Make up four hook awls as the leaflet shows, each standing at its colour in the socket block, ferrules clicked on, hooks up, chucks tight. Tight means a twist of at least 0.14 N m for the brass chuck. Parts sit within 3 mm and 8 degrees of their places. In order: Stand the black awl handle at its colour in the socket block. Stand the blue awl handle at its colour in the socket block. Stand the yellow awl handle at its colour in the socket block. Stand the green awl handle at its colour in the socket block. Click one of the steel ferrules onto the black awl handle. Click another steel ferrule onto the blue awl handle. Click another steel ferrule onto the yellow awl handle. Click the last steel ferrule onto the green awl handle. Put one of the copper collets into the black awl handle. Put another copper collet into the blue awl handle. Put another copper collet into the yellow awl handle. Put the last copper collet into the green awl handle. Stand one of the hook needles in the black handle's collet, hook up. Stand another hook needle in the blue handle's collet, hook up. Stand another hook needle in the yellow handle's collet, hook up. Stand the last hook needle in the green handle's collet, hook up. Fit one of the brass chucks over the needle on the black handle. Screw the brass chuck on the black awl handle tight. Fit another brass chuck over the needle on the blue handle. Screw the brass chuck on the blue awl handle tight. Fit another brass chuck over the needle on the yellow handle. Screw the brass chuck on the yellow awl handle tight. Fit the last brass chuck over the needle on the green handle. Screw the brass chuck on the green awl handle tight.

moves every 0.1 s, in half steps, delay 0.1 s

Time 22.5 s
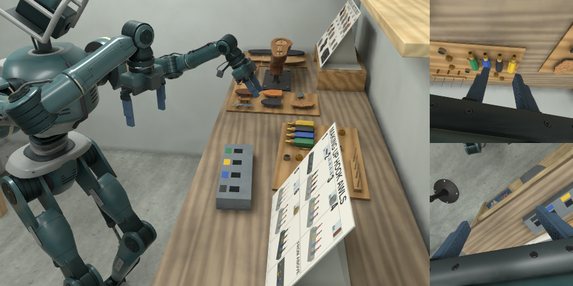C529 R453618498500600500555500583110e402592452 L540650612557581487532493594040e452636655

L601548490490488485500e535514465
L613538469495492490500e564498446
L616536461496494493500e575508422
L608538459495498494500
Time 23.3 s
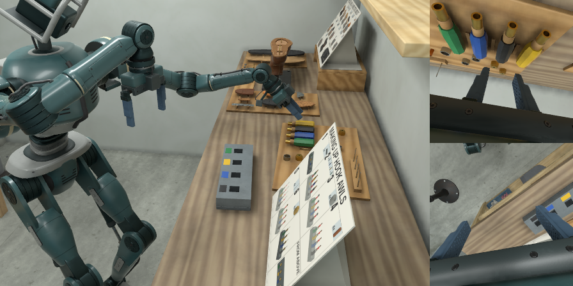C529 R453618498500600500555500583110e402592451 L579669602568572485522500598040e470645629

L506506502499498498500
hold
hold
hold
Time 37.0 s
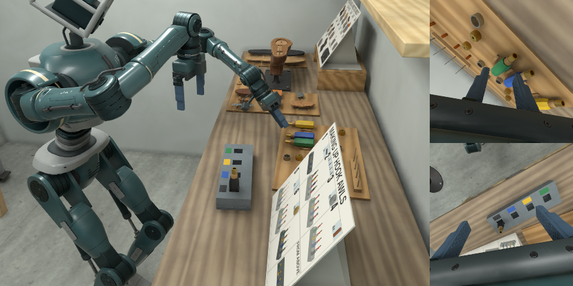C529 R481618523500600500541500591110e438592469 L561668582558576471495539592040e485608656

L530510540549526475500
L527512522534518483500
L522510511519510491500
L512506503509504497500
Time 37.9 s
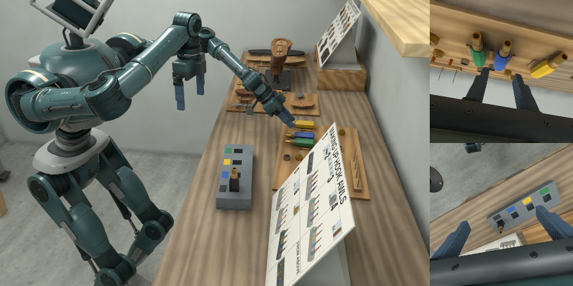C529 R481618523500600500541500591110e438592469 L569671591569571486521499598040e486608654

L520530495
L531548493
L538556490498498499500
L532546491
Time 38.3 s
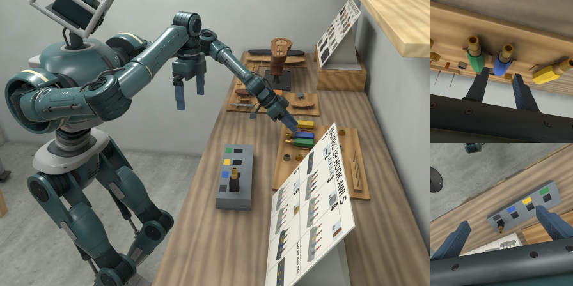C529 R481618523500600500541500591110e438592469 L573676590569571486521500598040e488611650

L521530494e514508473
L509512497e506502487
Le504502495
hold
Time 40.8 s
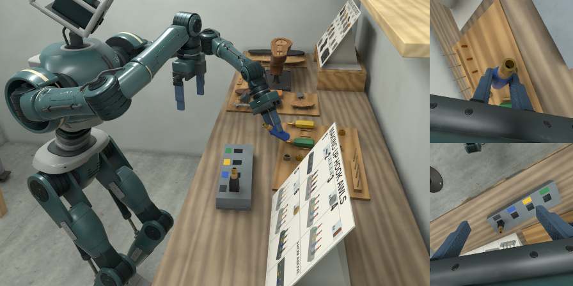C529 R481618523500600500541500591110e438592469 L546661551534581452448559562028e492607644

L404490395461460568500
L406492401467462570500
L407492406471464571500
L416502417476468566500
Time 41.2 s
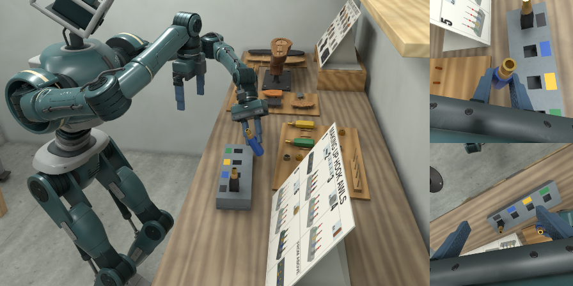C529 R481618523500600500541500591110e438592469 L526659530510578438411535529028e495609636

L432512434482472555500
L457518456489482538500e506514479
L479518479494490521500e501510488
L494512492
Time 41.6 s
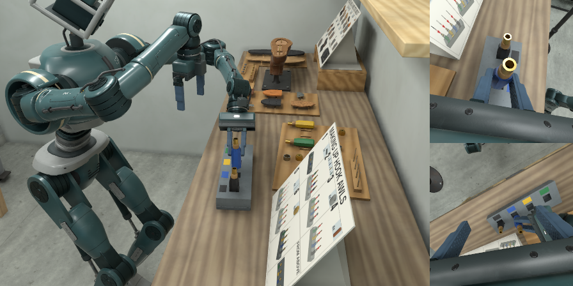C529 R481619523500600500541500591110e438592469 L513661518494571430401502511028e497613629

hold
hold
hold
L505510504500500500500
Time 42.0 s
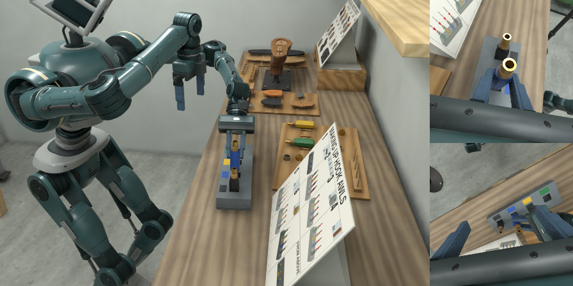C529 R481619523500600500541500591110e438591469 L513663517494571430400501510028e497614628

L508522502
L506534502
L502536501498500499500
L501540502
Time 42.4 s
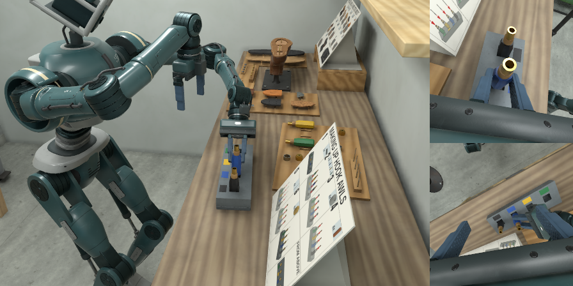C529 R481618523500600500541500591110e438591469 L514668518494571430400501510028e497617628

L503542503
L504534501
L504520501
L504510501
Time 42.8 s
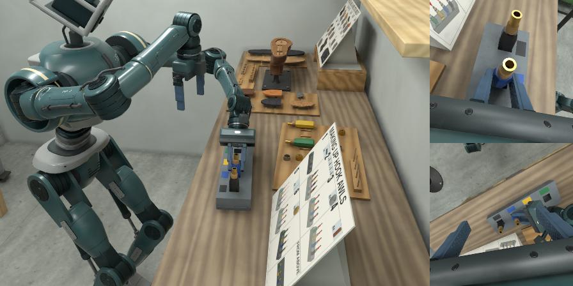C529 R481618523500600500541500591110e438591469 L513675517493570429400500510028e496621627

hold
hold
L502500501500500500500
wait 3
L500500500
hold
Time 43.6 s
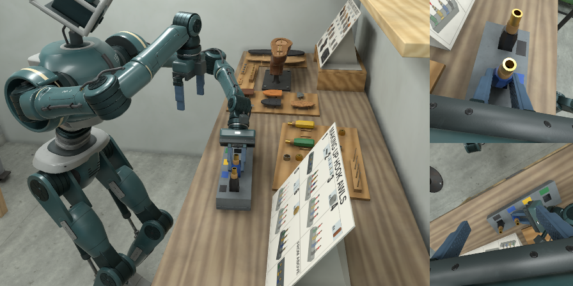C529 R481618523500600500541500591110e438591469 L513675517493570429400500510028e496622627

hold
hold
L500500500500500500514
hold
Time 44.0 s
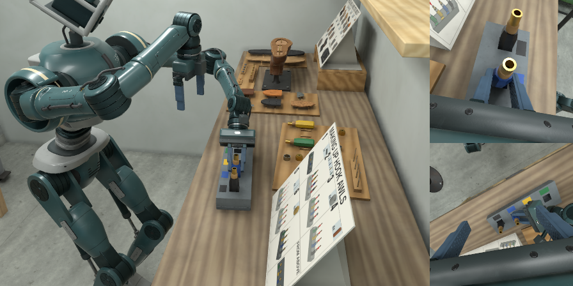C529 R481618523500600500541500591110e438591469 L513675517493570429400501510028e496622627

hold
hold
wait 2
L502496507
L504492514
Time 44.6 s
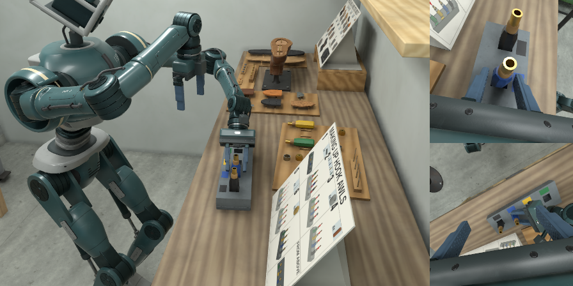C529 R481618523500600500541500591110e438591469 L513675518493570429400501510042e496622627

L506480523
L506470531502500499503
L512464543503504490500
L522464554506508479500
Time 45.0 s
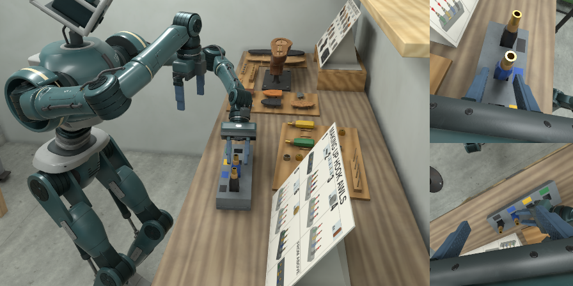C529 R481618523500600500541500591110e438591469 L515670523494571429400502510045e495620631

L542468571511516462495
L557472582516526446500
L567480593522532440500e478474552
L571486600527534437500e477474551
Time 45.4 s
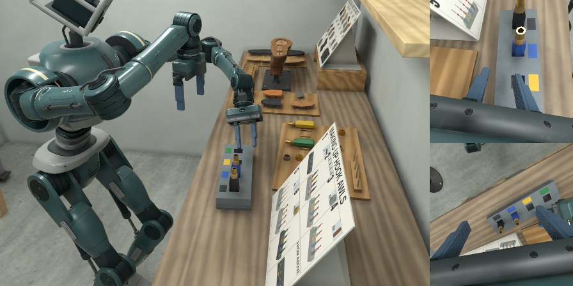C529 R481618523500600500541500591110e438591469 L524663538507576435408530525040e493615641

L570496608529534436500e474478553
L570504615533536437500
L570502617538536442500
L567500618541536445500
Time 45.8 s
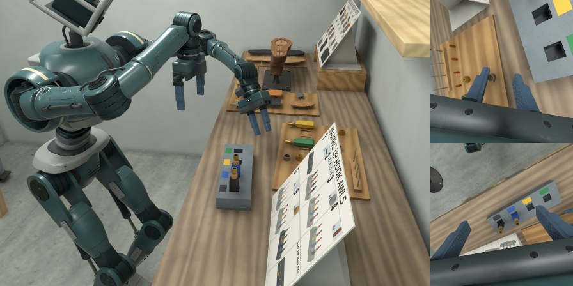C529 R481618523500600500541500591110e438591469 L540663561529580447440558555040e487611653

L566496622542536448500
L563498625546534451500e463492541
L562502621550534452500
L562508614553534455500
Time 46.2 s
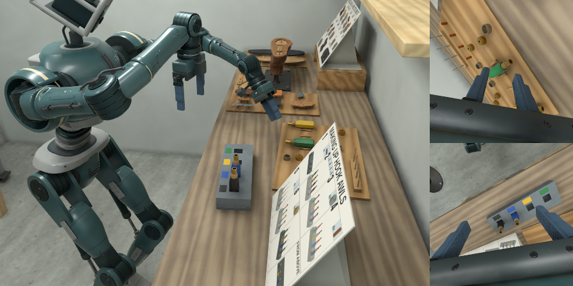C529 R481618524500600500541500591110e438591469 L554662586548579462479552583040e480610662

L561518610556534460500
L559526605557532463500
L554530585551526469500
L546530562540520476500
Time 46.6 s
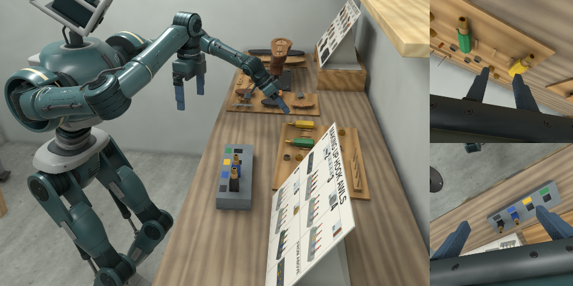C529 R481618524500600500541500591110e438591469 L567666608564574479512517598040e476611667

L536524534525512485500e511500491
L523516513512506493500
L512504501505502497500
L504504501
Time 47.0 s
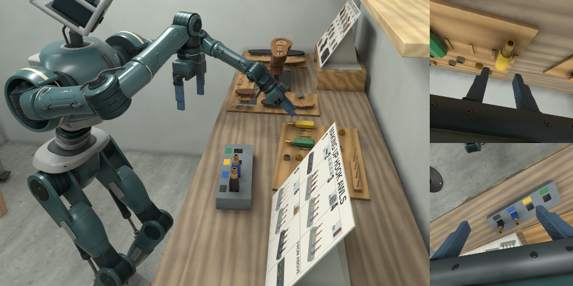C529 R481618523500600500541500591110e438591469 L574670615569571485521500598040e478611665

hold
hold
L509514498
L519530499
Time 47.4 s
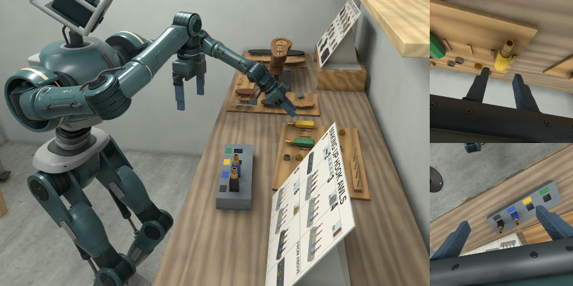C529 R481618523500600500541500591110e438591469 L574671615569571485521499598040e478612665

L529546500
L534552499
L527544500
L519532499
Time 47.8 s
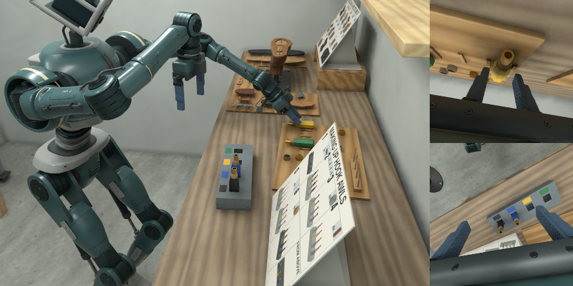C529 R481618523500600500541500591110e438591469 L581681614569571485521500598040e482614660

hold
L502504499
hold
L500500500500500500477
hold
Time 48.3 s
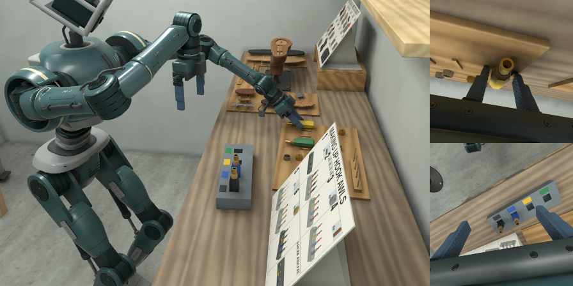C529 R481618523500600500541500591110e438591469 L582683614569571485521500598040e484616657

hold
hold
hold
hold
L500490500
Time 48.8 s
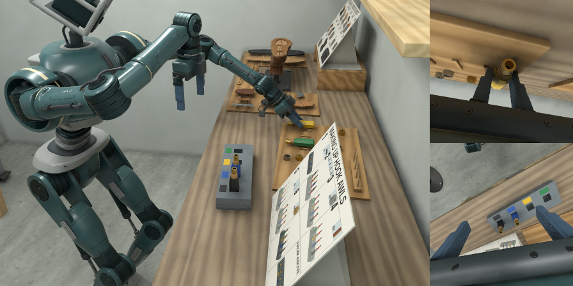C529 R481618523500600500541500591110e438591469 L582683614569571485521500598028e484616657

L500478500498500499500
L498460493493498502500
L491446483488494507500
L473438459472486517500
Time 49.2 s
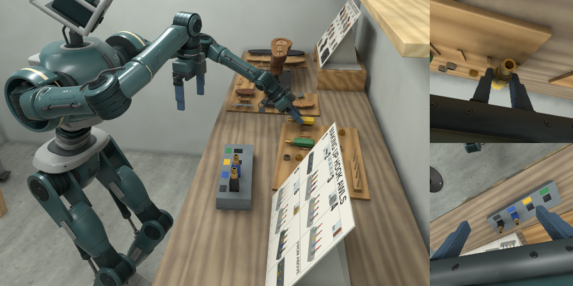C529 R481618524500600500541500591110e438591469 L582678613568571484520503598028e483615658

L454436436457476525500e492476512
L440440422446470534500e495478509
L433448416443468539500e493482504
L427468410443466544500e500490500
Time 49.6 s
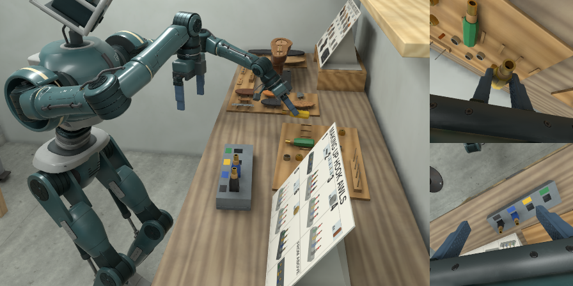C529 R481618523500600500541500591110e438591469 L571665600557577472499535594028e482610661

L423486400447464547500
L417496392450464550500
L413498391453464553500
Re500502500 L410498394457464554500e514500481
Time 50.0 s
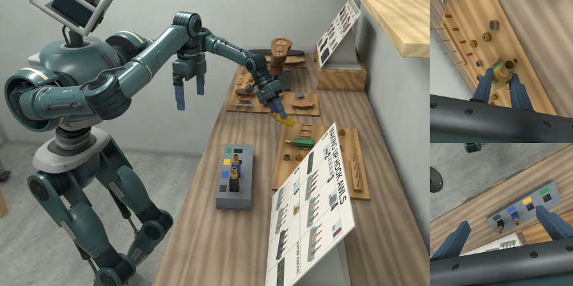C529 R481618523500600500541500591110e438591469 L554662580539580455460559570028e482610660

L410498396460464557500e518498476
L413494399465464561500e518500474
L412492401469466564500e522506469
L411492399473466565500e525506464
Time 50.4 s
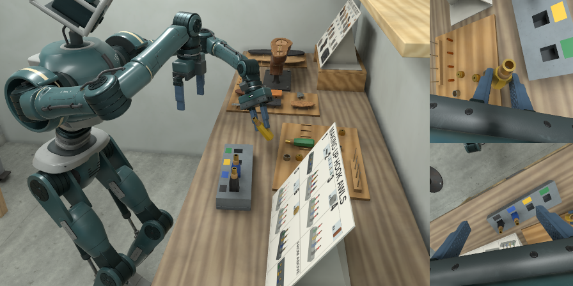C529 R481618523500600500541500591110e438592469 L535661558518579442421547539028e486610655

L413494399474466565500e525508459
L428500418481470559500e521508464
L446510442486478548500
L470516468491486531500
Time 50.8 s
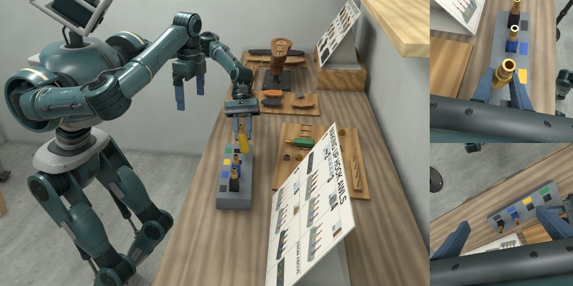C529 R481619523500600500541500591110e438592469 L518660540498573432402511514028e490611647

L487518486495492515500
L497510495
L498504499
hold
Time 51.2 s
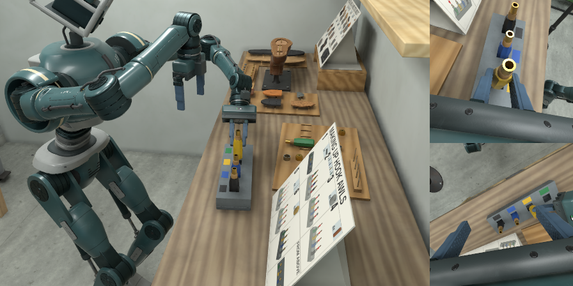C529 R481618523500600500541500591110e438592469 L515663537494571430400501509028e491613645

hold
L499506498
L498514493
L498526493
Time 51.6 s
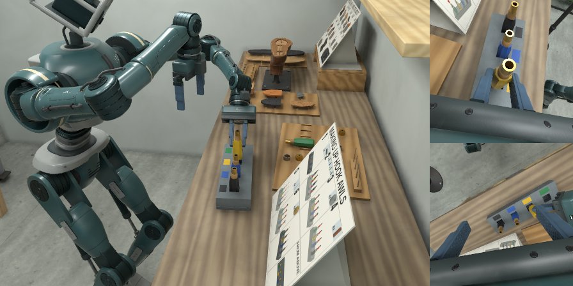C529 R481618524500600500541500591110e438592469 L515664537494571430400501509028e491614645

L499534496498500499500
L501540498
L502538499
L501530498
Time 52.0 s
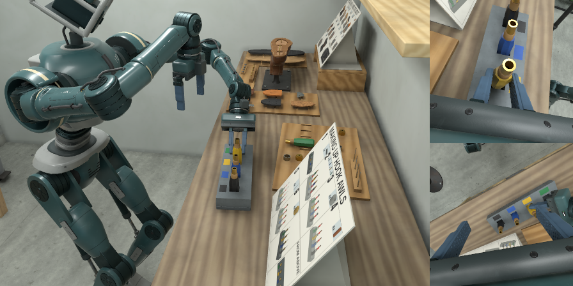C529 R481618524500600500541500591110e438592469 L515671536494571429400501509028e492617643

L500518500
L500508500
hold
hold
L500504500500500500515
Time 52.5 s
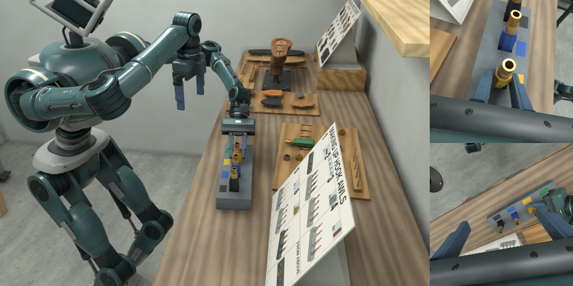C529 R481618524500600500541500591110e438592469 L515674536494570429400501509028e492619643

L500504500500500500514
hold
hold
hold
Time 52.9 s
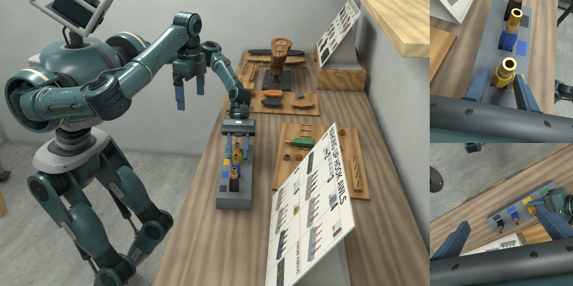C529 R481618523500600500541500591110e438592469 L515675536494570429400501509042e492619643

hold
L503494505
L503488511
L502476521
L504470530501500498503
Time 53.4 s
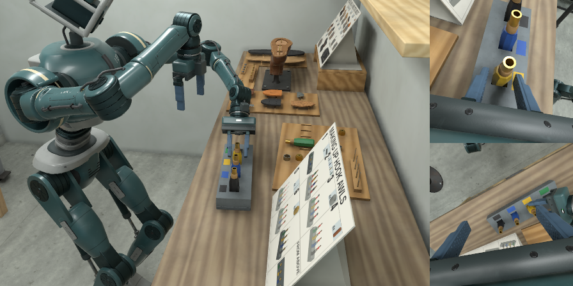C529 R481618523500600500541500591110e438592469 L515673537494570429400501509042e491619644

L510472536503504490500
L520482537506510479496
L539496539512520460500e494478513
L553506539519528443500e495478511
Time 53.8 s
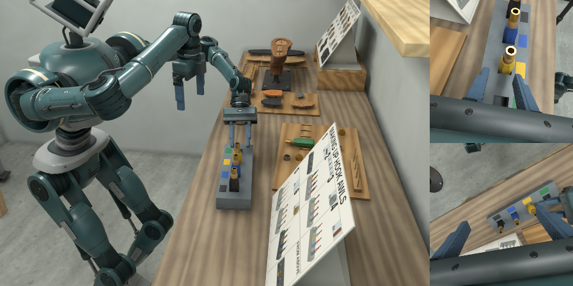C529 R481618523500600500541500591110e438592469 L519668545499573431402512514040e489616649

L563508541524534432500
L567508543529536431500
L568504545534538433500
L567502549538540434500
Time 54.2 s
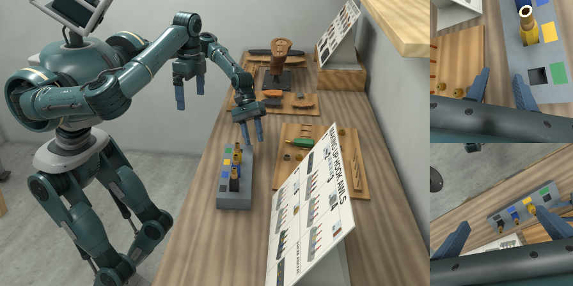C529 R481618524500600500541500591110e438592469 L532670553520579442425550542040e488612651

L568500553541540437500
L565502557547538441500e500486500
L563498554550538444500e501480498
L562494552553540447500
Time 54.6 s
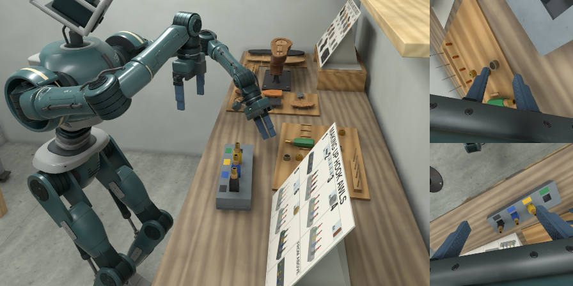C529 R481618524500600500541500591110e438591469 L546670564542580458468557576040e488610652

L560494551558538452500
L559496549559536455500
L554498543557532461500
L550502536551526469500e509490482
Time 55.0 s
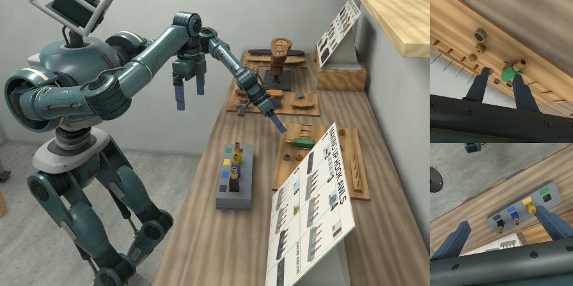C529 R481618523500600500541500591110e438592469 L559669574561575475508525596040e488607650

L539508522535516479500e510490480
L526510512522510488500e509498484
L512508503
hold
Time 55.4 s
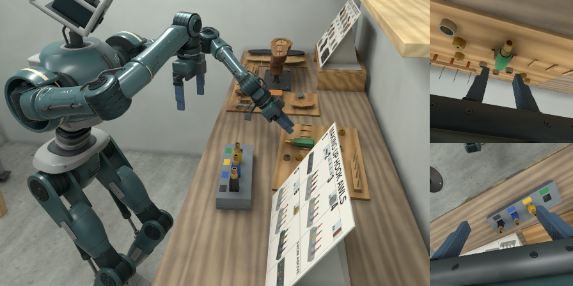C529 R481618523500600500541500591110e438592469 L566670579569571485521500598040e490606647

L500502500500500500500
hold
L500502500
L511516497
L523532494
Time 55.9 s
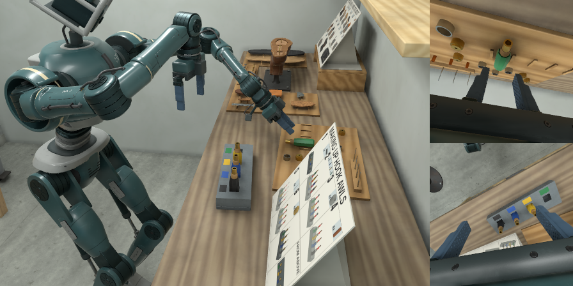C529 R481618523500600500541500591110e438591469 L567671579569571485521500598040e491607646

L531548494500498500500
L531552494
L524544495
L516528496
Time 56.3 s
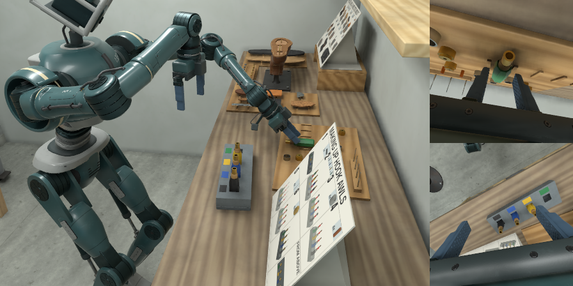C529 R481618523500600500541500591110e438591469 L573681577569571486520500598040e493611641

L509514498
hold
hold
L498500499500500500477
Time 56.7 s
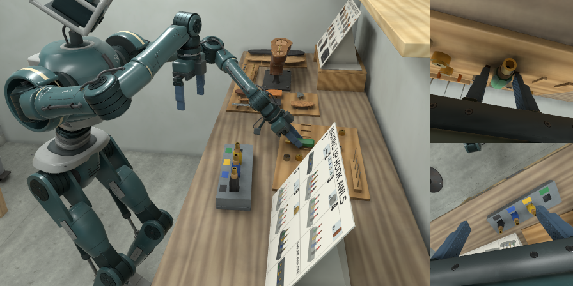C529 R481618523500600500541500591110e438591469 L575683577569571486520500598040e494613638

hold
hold
hold
hold
